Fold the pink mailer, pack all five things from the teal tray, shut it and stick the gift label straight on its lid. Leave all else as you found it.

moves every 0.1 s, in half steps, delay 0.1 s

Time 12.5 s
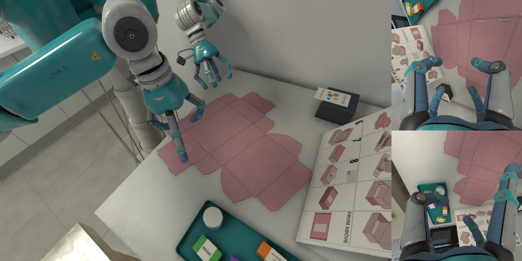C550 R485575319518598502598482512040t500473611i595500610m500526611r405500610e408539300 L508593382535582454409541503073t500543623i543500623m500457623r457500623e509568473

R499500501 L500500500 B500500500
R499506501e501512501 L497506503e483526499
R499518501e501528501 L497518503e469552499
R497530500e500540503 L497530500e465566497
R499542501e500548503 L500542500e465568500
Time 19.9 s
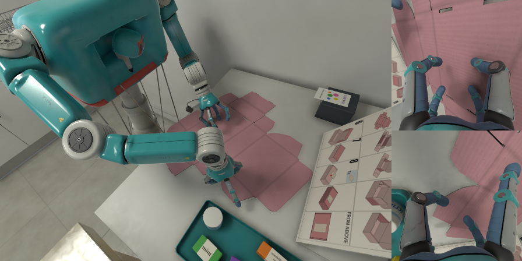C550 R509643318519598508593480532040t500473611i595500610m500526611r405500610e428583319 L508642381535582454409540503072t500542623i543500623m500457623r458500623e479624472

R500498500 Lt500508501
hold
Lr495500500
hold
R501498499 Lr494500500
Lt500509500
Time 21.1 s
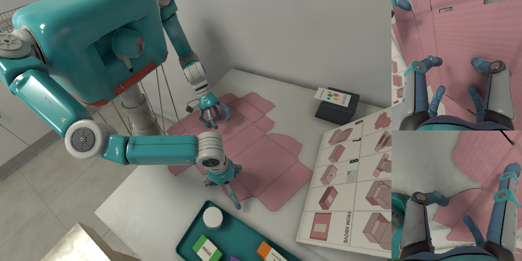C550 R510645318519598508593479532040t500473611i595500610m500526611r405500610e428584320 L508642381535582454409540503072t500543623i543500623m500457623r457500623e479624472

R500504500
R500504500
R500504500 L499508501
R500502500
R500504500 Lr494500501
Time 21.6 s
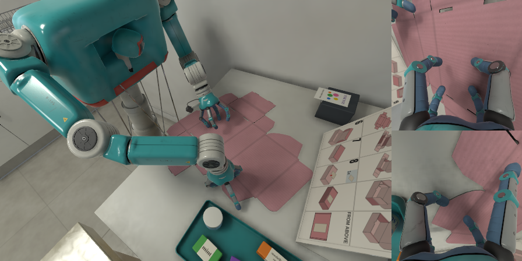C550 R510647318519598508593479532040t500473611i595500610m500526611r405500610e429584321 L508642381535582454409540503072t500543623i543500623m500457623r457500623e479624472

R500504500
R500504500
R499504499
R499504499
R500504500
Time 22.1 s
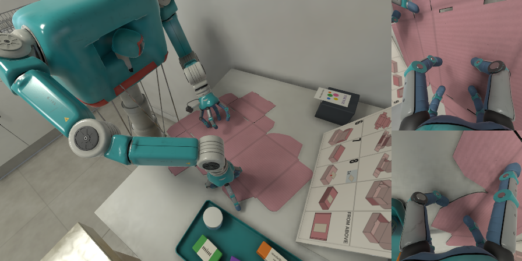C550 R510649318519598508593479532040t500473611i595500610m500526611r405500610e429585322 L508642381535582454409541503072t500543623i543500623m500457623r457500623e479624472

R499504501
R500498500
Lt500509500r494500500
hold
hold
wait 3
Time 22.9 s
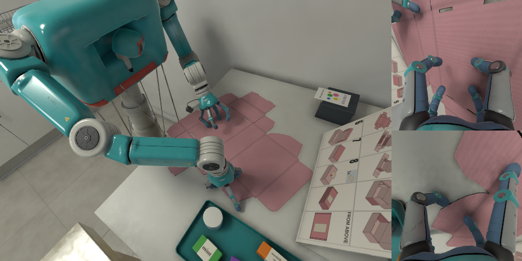C550 R510649318519598508593479532040t500474611i595500610m500526611r405500610e429585322 L508642381535582454409541503072t500543623i543500623m500457623r457500623e479624472

R501498501 Lt500508500
R503498503
R506498503
Lt500508501
R504498502
R504498502
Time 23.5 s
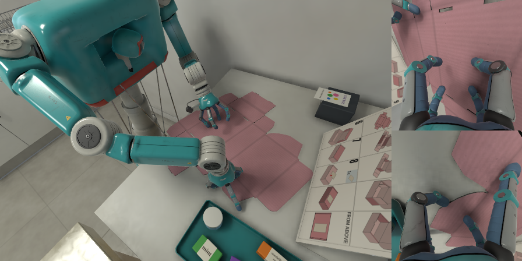C550 R511649318519598508593479532040t500474611i595500610m500526611r405500610e430584323 L508642381535582454409541503072t500543623i543500623m500457623r457500623e479624472

R504498502
R504498502t500499501
R506498500 Lt500507501
R506498500t500500501
R507500502
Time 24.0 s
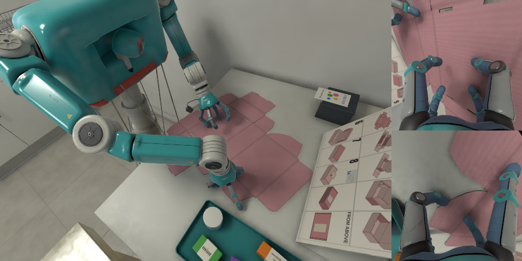C550 R512649319519598508593480532041t500472612i595500610m500526611r405500610e432583324 L508642381535582454409541503072t500543623i543500623m500457623r457500623e479624472

R500498500500500500500t500502500
hold
R500500500t500503500 Lr495500501
Rt500502500
hold
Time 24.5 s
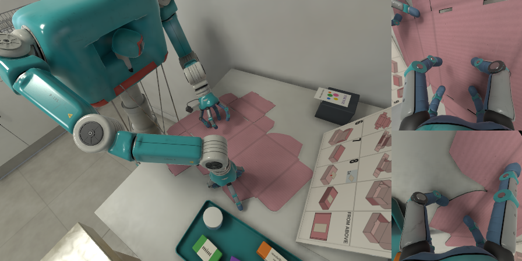C550 R512649318518598508593480532040t500473612i595500610m500526611r405500610e432583324 L508642381535582454409541503073t500543623i543500623m500457623r456500623e479624472

hold
Rt500502499
hold
R503500500
Lt500506500
Lr496500500
hold
Lt500506501
R504498502 Lr496500501
Rt500503500
R503496500t500503499
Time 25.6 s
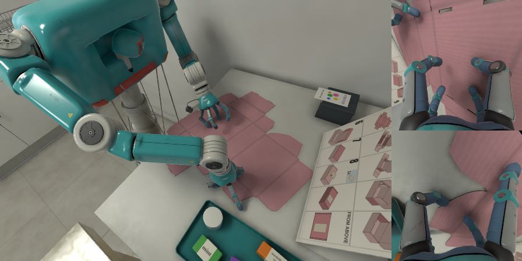C550 R512649318518598508593480531040t500473611i595500610m500526611r405500610e432583325 L508642381535582454409541503072t500543623i543500623m500457623r456500623e479624472

hold
R504496502 Lt500505500
R504494502
Rt500503499 Lr497500500
R503492500
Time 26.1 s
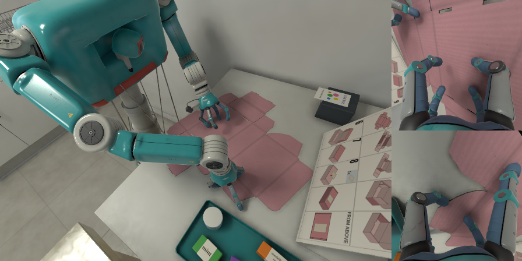C550 R512649318518598508593480532040t500473611i595500610m500526611r405500610e432583325 L508642381535582454409541503073t500543623i543500623m500457623r456500623e479624472

R503492500
R504490502 Lr497500501
R504490502 Lt500505501
R503490500
R503490500t500504498
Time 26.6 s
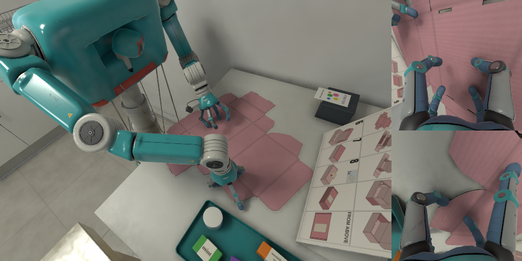C550 R512648318519598508593480531040t500473612i595500610m500526611r405500610e432583324 L508642381535582454409541503072t500543623i543500623m500457623r456500623e479624472

R504490502 Lr498500501
hold
hold
R500496500t500499501
Rt500497501
Lr498500500
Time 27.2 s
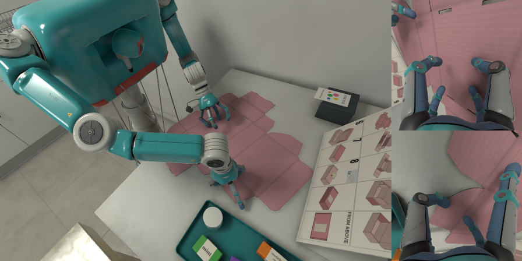C550 R513647319519598508593480532038t500476611i595500610m500526611r405500610e432582324 L508642381535582454409541503073t500543623i543500623m500457623r457500623e479624472

R497474500t500492502m500507502
R490442501t500494502m500502501
R480438502503500492500t500495502m500508504
R469458504508498479500t500495506m500510508 Lt500504500
R459474502510498472500t500493507m500511509
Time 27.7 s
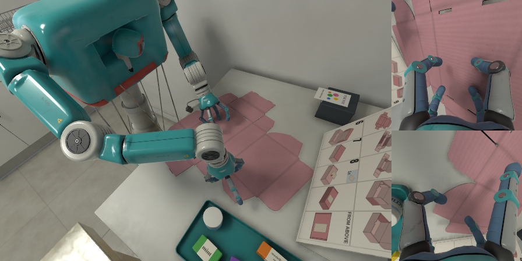C550 R509636319526596510591472532053t500468614i595500610m500534616r405500610e423585315 L508642381535582454409540503073t500543623i543500623m500457623r457500623e479624472

R457476501510498472500t500486509m500512507
R459476502511496471500t500494505m500504504
R460476504511496471500t500491503m500506501
R460476504510498472500t500499501m500502501
R460474504511498471500t500490500m500509500
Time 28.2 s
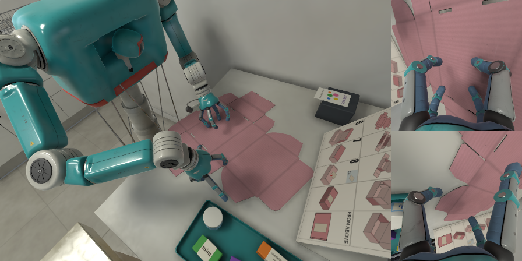C550 R499631320548586519580448530076t500456623i595500610m500545623r405500610e404593307 L508642381535582454409541503072t500543623i543500623m500457623r457500623e479624472

R460476504511496471500t500484500m500516500 Lr499500501
R460476504511496471500t500477500m500523500
R470482503508498479500t500479500m500521500 Lt500504501
R487490501t500486500
Rt500494500
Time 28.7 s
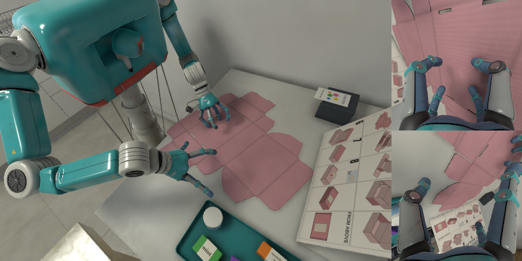C550 R490625321566570527565429526126t500429623i595500609m500571623r405500610e384599306 L508642381535582454409541503072t500543623i543500623m500457623r457500623e479624472

hold
Rt500499500
Rt500505502i497500502m500497502r503500502
Rt500530508i483500512m500484506r517500512
Rt500558506i453500522m500464509r547500522
Rt500578493i440500518m500454507r560500518
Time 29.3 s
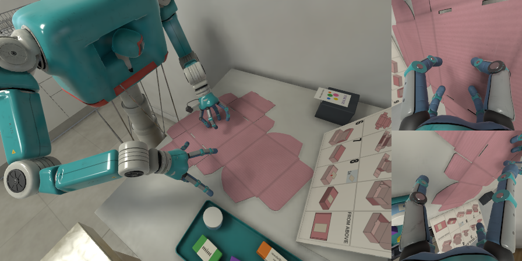C550 R490625321566571527565429526110t500442629i585500617m500565627r415500617e384599306 L508642381535582454409541503072t500543623i543500623m500457623r457500623e479624472

Rt500573477i448500511m500458502r552500511
Rt500546478i466500502r534500502
Rt500517490i482500499m500488499r518500499 Lr499500500
Ri487500498m500495499r513500498
Rt500499500i488500491m500491492r512500491
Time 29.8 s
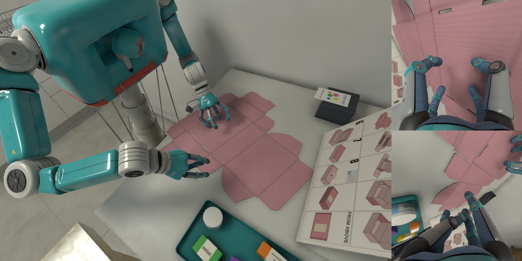C550 R490625321566571527565429526000t500519614i527500632m500525632r473500632e384599306 L508642381535582454409541503072t500543623i543500623m500457623r457500623e479624472

Rt500491505i490500477m500490477r510500477
Rt500483509i496500465m500493463r504500464
Rt500483509i506500468m500499465r494500468
Rt500486507m500496475
Rt500494502m500501488
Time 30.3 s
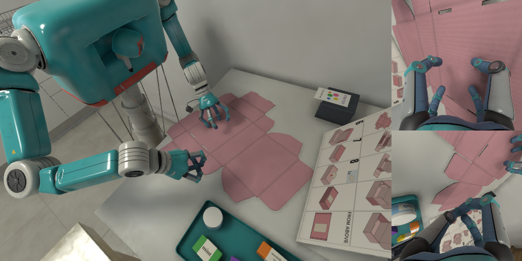C550 R490625321566571527565429526000t500506621i513500600m500517603r487500599e384599306 L508642381535582454409540503072t500542623i543500623m500457623r457500623e479624472

Rm500502496r497500497
Ri501500499r499500499
L498508504
L492508510
L487506512
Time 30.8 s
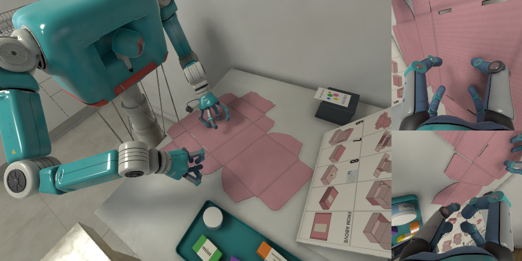C550 R490626321566571527565429526006t500500623i519500591m500519591r481500591e384599306 L507642381535582454409541503071t500541623i543500623m500457623r458500623e478625473

R499496501 L484506515t500506500
L484506515
L485506516t500507500
L485506516
L484506515t500508500r496500500
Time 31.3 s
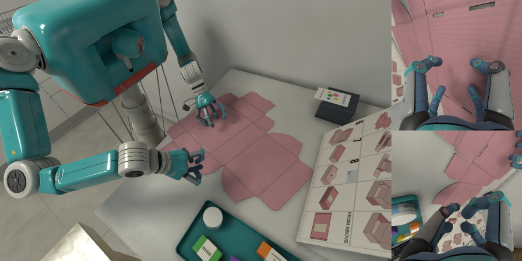C550 R490626321566571527565429526006t500500623i519500591m500519591r481500591e384599306 L504643384535581454409541503070t500541623i543500623m500457623r459500623e476625475

L484506515r495500501
L484506515t500509501
L484506515r494500501
L484506515
L487508512t500509501r494500501
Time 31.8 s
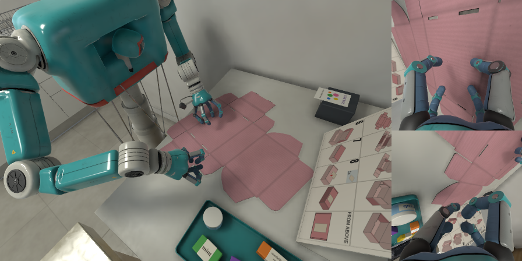C550 R490626321566571527565429526006t500500623i519500591m500519591r481500591e384599306 L500642388535581454409541503071t500541623i543500623m500457623r459500623e473626479

Lr493500501
hold
L496508504
L500498500500500500500r492500500
L503486500501500501500
L507468502t500509500i501500500m500499500r492500499
